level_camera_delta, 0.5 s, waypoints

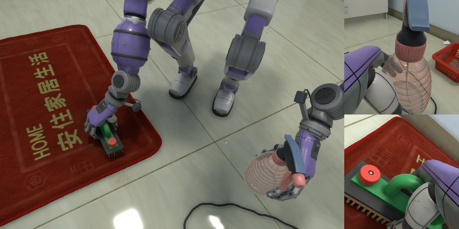R -178 741 489, 0 100 1, -86 0 -51, 48, tips 15 10 124, 21 72 125, 4 73 124, -13 73 121. L 278 531 253, -60 80 -4, -8 0 100, 81, tips 15 -1 124, 21 -96 125, 4 -97 125, -12 -91 122. Base. Camera 775, 7 78 62, 100 -9 0

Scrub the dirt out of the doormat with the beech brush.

R501506502500500500485t504546487i499476493m501488497r500495499 L500500500500500500485t502456493i499529500m500515499r500504501 B500500500
